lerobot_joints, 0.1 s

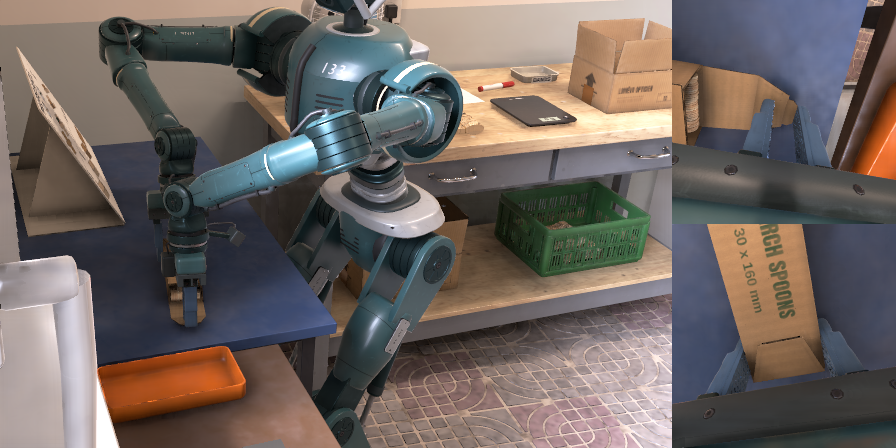R joints 95 30 -116 116 -104 54 26, 385 -45 25, 11 23 -97, 90 -43 0, 61. L joints 101 24 -125 95 -91 67 -136, 478 149 20, 8 17 -98, 42 88 19, 21. Torso joints 355. Base. Camera 1181 1336 888, -58 -68 -44, -78 63 6
{"right_j1.pos": 94.7, "right_j2.pos": 29.8, "right_j3.pos": -115.8, "right_j4.pos": 116.1, "right_j5.pos": -103.6, "right_j6.pos": 53.6, "right_j7.pos": 25.5, "right_grip.pos": 56, "left_j1.pos": 101.1, "left_j2.pos": 24.1, "left_j3.pos": -125.0, "left_j4.pos": 95.3, "left_j5.pos": -90.6, "left_j6.pos": 66.6, "left_j7.pos": -135.7, "left_grip.pos": 19, "t1.pos": 355.2, "forward.pos": 0.0, "left.pos": 0.0, "turn_left.pos": 0.0}

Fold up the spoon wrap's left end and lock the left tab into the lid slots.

{"right_j1.pos": 94.7, "right_j2.pos": 29.3, "right_j3.pos": -115.6, "right_j4.pos": 115.6, "right_j5.pos": -103.6, "right_j6.pos": 53.5, "right_j7.pos": 25.4, "right_grip.pos": 48, "left_j1.pos": 101.2, "left_j2.pos": 23.0, "left_j3.pos": -125.5, "left_j4.pos": 95.9, "left_j5.pos": -91.7, "left_j6.pos": 66.7, "left_j7.pos": -134.0, "left_grip.pos": 17, "t1.pos": 354.8, "forward.pos": 0.1, "left.pos": 0.0, "turn_left.pos": 0.0}
